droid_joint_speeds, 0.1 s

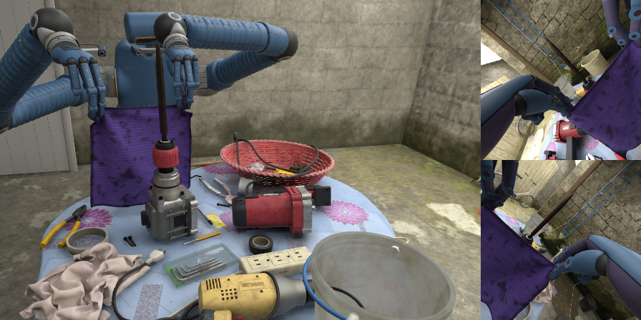R joints 104 33 -49 86 58 -70 21, 979 -165 1007, 36 16 -92, 85 36 40, 0, tips 15 33 144, 23 45 143, 6 45 143, -9 36 58. L joints 136 26 -97 92 55 -77 78, 927 28 1007, 39 6 -92, -91 -11 -39, 0, tips 14 -40 143, 26 -44 143, 5 -45 142, -9 -36 57. Torso joints 101. Camera 1753 -85 1203, -88 28 -38, 28 96 4

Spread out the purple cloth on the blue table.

[-0.06, -0.03, -0.01, -0.06, -0.04, 0.10, -0.06, 1.00, 0.000, 0.000, 0.000, 0.000, 0.000, 0.000, 0.000, 0.000, 0.000, 0.000, 0.000, 0.000, -0.08, 0.00, -0.02, -0.04, -0.09, 0.06, 0.01, 1.00, 0.000, 0.000, 0.000, 0.000, 0.000, 0.000, 0.000, 0.000, 0.000, 0.000, 0.000, 0.000, 0.000]
